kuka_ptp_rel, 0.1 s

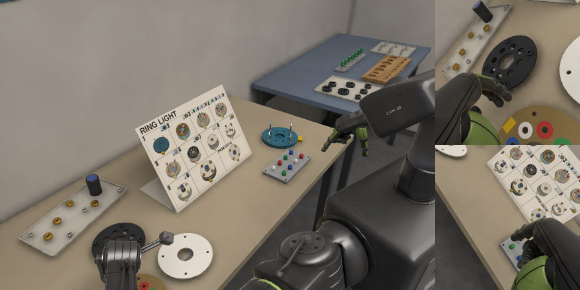R joints 91 86 -68 137 102 -68 9, 327 -230 1040, 0 2 -100, 71 71 1, 72, tips 15 -12 123, 15 105 124, 7 44 75, -10 40 66, -21 39 60. L joints 71 102 -84 119 71 -42 26, 380 452 898, 0 0 -100, -100 -1 0, 71, tips 15 -4 124, 24 -90 126, 6 -90 126, -10 -40 66, -21 -39 60. Torso joints 387. Base. Camera -170 519 1614, 71 -43 -55, -53 -84 -2

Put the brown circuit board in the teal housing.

R: GRIP(71.7)
L: PTP_REL {A1 -0.24, A2 -0.30, A3 -0.27, A4 -0.34, A5 -0.35, A6 0.44, A7 0.17}
L: GRIP(70.6)
L: SET_thumb({thumb_x -0.1, thumb_y -1.2, thumb_z 0.0})
